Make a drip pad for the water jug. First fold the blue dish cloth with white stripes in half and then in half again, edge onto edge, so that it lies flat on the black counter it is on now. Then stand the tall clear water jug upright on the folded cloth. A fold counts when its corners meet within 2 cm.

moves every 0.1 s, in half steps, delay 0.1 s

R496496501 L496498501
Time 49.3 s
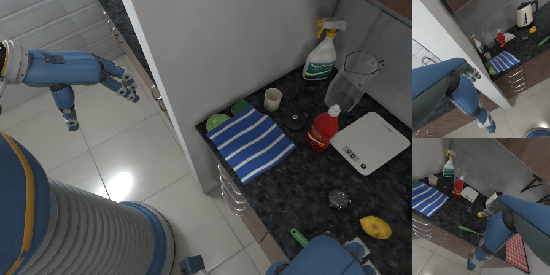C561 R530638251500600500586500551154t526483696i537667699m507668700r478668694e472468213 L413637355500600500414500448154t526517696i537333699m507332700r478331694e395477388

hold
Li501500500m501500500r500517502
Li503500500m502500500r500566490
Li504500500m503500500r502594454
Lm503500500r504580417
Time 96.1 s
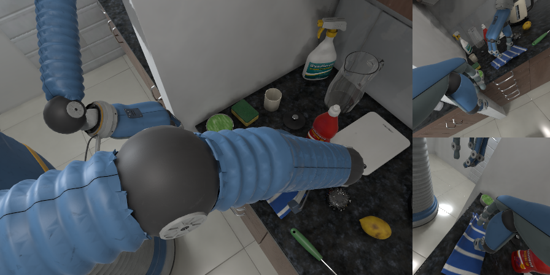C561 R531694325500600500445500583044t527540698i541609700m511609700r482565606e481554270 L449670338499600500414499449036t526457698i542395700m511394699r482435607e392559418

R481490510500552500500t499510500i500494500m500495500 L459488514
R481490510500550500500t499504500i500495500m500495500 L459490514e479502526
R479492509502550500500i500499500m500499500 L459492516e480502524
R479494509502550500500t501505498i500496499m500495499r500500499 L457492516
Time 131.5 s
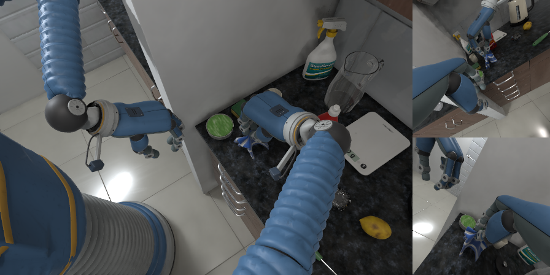C561 R519676353487597522451474583000t527563698i542584700m512584700r481569590e489590230 L450670339499600500414499448036t526457698i542395700m511394699r482435607e389567420

Re501534513 Le490522506
Re501534513 Le490522506
Re501534513 Le490524506
Re501536513 Le490524506
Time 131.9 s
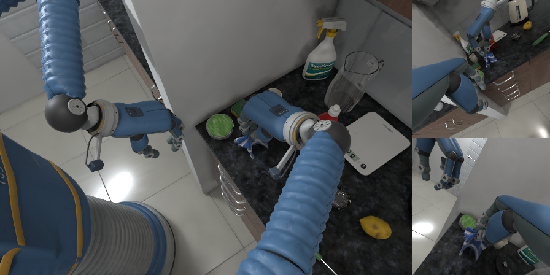C561 R519676353487597522451474583000t527563698i542584700m512584700r481569590e490593228 L450670339499600500414499448036t526457698i542395700m511394699r482435607e388570421

Re500536515 Le490524506
Re500534515 Le491524504
Re500534515 Le491524504
Re500534515 Le489524503
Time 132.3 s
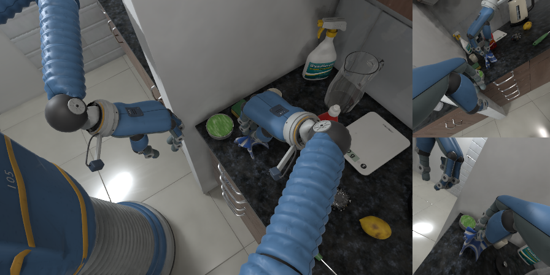C561 R519676353487597522451474583000t527563698i542584700m512584700r481569590e490597227 L450670339499600500414499448036t526457698i542395700m511394699r482435607e387573421

Re500536515 Le488526505
Re500536515 Le488528505
Re500536516 Le489528503
Re500534516 Le489528503
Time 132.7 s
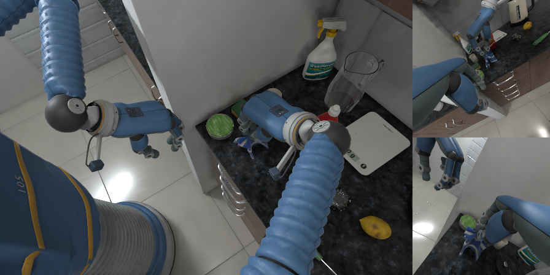C561 R519676353487597522451474583000t527563698i542584700m512584700r481569590e491601226 L450670339499600500414499448036t526457698i542395700m511394699r482435607e385576422

Re500536516 Le489528503
Re500536516 Le489528503
Re500534516 Le489530503
Re500536516 Le489530503
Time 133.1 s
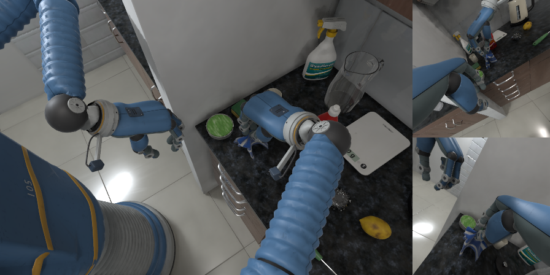C561 R519676353487597522451474583000t527563698i542584700m512584700r481569590e491606225 L450670339499600500414499448036t526457698i542395700m511394699r482435607e383579422

Re499534518 Le489530503
Re499534518 Le489530501
Re499536518 Le489530501
Re499536518 Le489530501
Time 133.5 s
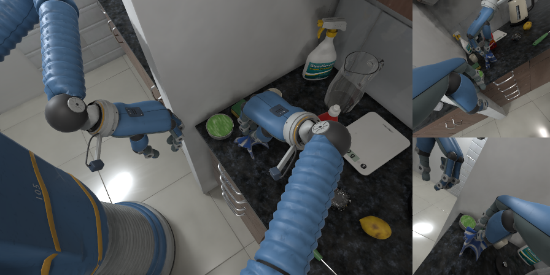C561 R519676353487597522451474583000t527563698i542584700m512584700r481569590e490610225 L450670339499600500414499448036t526457698i542395700m511394699r482435607e382583422

R498498501e499536518 Le489532501
Re497534520 Le489532501
Re497536520 Le489532501
Re497536520 Le489534501
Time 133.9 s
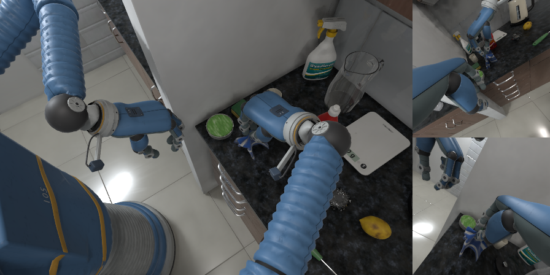C561 R519676353487597522451474583000t527563698i542584700m512584700r481569590e490614225 L450670339499600500414499448036t526457698i542395700m511394699r482435607e380587422

Re497534520 Le490532500
Re497532520 Le492530500
Re499528520 Le494526500
Re499524518 L498500500e496524501
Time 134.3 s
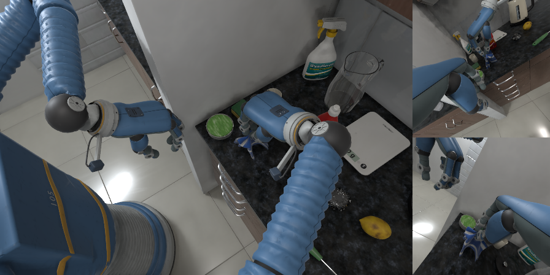C561 R519676353487597522451474583000t527563698i542584700m512584700r481569590e490618226 L450670339499600500414499448036t526457698i542395700m511394699r482435607e378591422

Re499522518 Le496522501
hold
Re499518518 Le498518501
hold
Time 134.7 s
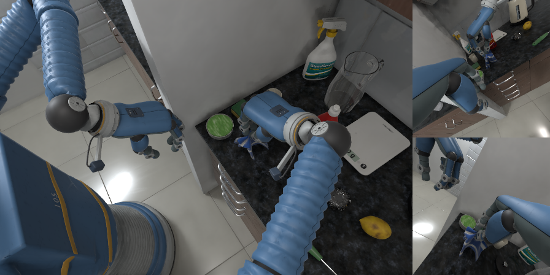C561 R519676353487597522451474583000t527563698i542584700m512584700r481569590e489621226 L450671339499600500414499448036t526457698i542395700m511394699r482435607e377593421

R496498501 L496498501
Re500512516 Le500512502
hold
R496498499
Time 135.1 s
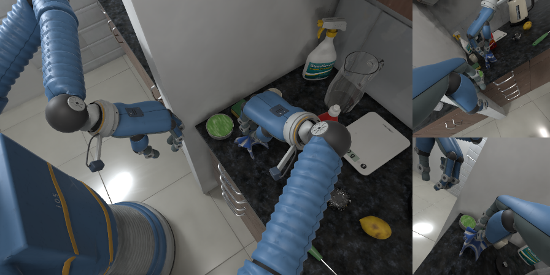C561 R519676353487597522451474583000t527563698i542584700m512584700r481569590e489622226 L450670339499600500414499448036t526457698i542395700m511394699r482435607e376594421

hold
hold
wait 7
R502506492504500501500
R506518483507500504500
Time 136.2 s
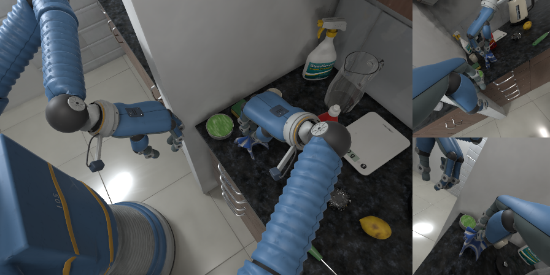C561 R519676353487597522451474583000t527563698i542584700m512584700r481569590e489622226 L450671339499600500414499448036t526457698i542395700m511394699r482435607e376594421

R513526474509500504500
R516530471511500507500
R518524468511500507500
R517520465509500506500
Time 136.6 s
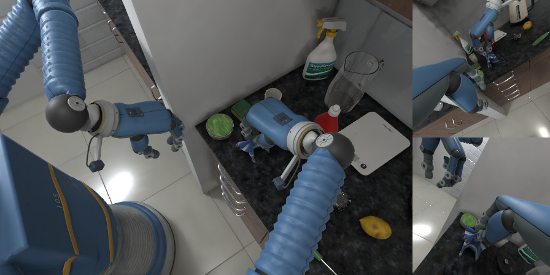C561 R521680350485595526451470582000t527563698i542584700m512584700r481569590e490626222 L450671339499600500414499448036t526457698i542395700m511394699r482435607e376594421

R520514462507500504500
R520510460505500503500
R520508460505500503500
R522506460505500505500
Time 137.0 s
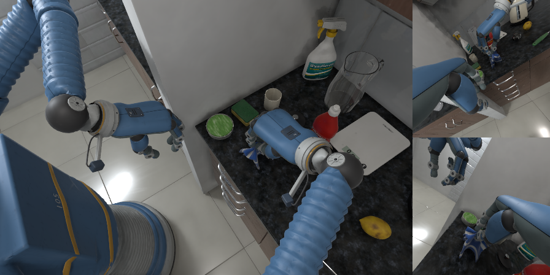C561 R524683344482593531452464580000t527563698i542584700m512584700r481569590e490630218 L450671339499600500414499448036t526457698i542395700m511394699r482435607e376594421

R522506460505500505500
R519506464505500505500
R513502474503500503500
R506500485
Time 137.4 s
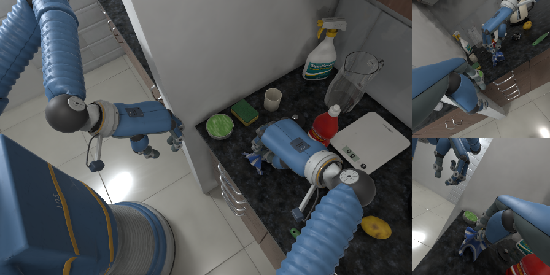C561 R528684338480592534453460579000t527563698i542584700m512584700r481569590e490633215 L450671339499600500414499448036t526457698i542395700m511394699r482435607e376594421

hold
hold
hold
hold
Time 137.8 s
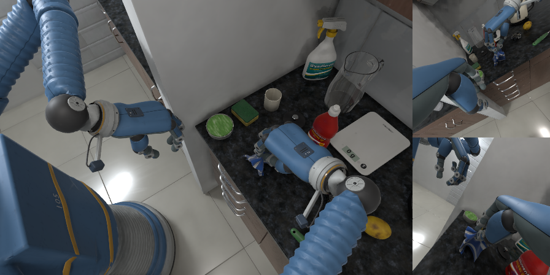C561 R529685336479591535453459578000t527563698i542584700m512584700r481569590e490634214 L450671339499600500414499448036t526457698i542395700m511394699r482435607e376594421

hold
R489482512486500490500
R480466522473500483500e499448545
R473452532463500476500e497422563
R472446536457500473500e491412576
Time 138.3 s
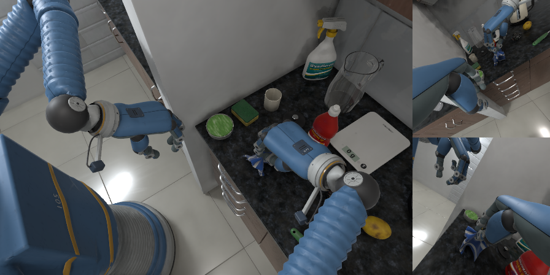C561 R529684337482593530452464580000t527563698i542584700m512584700r481569590e490630216 L450671339499600500414499448036t526457698i542395700m511394699r482435607e376595421

R474452537455500472500e485414585
R477458535456500470500
R477470533457500473500
R478478530457500473500
